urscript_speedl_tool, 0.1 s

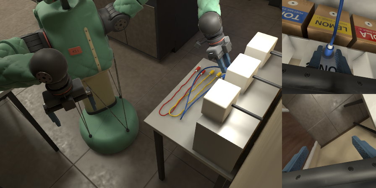R -266 561 414, 0 100 0, 90 0 44, 110. L 299 694 713, 38 87 -33, 65 0 76, 32. Base. Camera 974, -8 76 65, 99 10 0

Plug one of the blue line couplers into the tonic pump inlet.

speedl(in_tool([0.000, 0.000, 0.000, 0.00, 0.00, 0.00]), a=5) # right
rq_move(0) # right
speedl(in_tool([0.013, 0.001, -0.053, -0.04, 0.00, -0.08]), a=5) # left
rq_move(178) # left
set_base([0.000, 0.000, 0.00])
